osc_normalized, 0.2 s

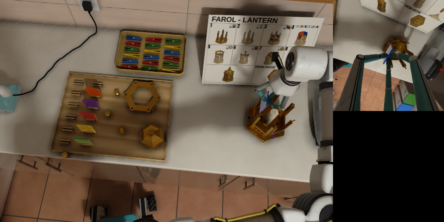R 397 -666 1122, 8 -4 -100, -37 -93 0, 0, tips 0 -9 199, 5 3 199, -4 3 199. Base. Camera 63 -264 2041, 36 -6 -93, -16 -99 0

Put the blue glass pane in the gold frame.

[0.001, 0.003, -0.013, 0.000, 0.000, 0.000, 0.92, 0.000, 0.000, 0.000, 0.006, -0.002, 0.000, -0.007, -0.004, -0.001, 0.000, 0.000, 0.000]
